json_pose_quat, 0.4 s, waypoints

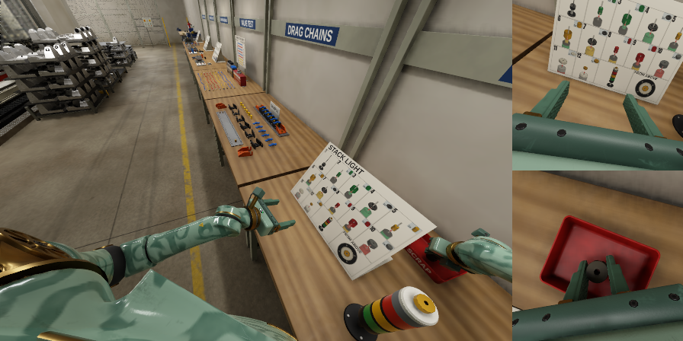R 572 -453 40, 44 -14 -89, -28 -96 1, 27. L 437 79 170, 70 -57 -43, -63 -78 1, 83. Base. Camera 100 33 669, 67 29 -68, 40 -92 0
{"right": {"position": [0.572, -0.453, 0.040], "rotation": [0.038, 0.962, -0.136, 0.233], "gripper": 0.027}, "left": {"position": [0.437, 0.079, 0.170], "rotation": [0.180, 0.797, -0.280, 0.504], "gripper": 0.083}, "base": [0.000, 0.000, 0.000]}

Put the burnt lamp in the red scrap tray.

{"right": {"position": [0.572, -0.452, 0.026], "rotation": [0.038, 0.962, -0.136, 0.234], "gripper": 0.000}, "left": {"position": [0.437, 0.080, 0.170]}}
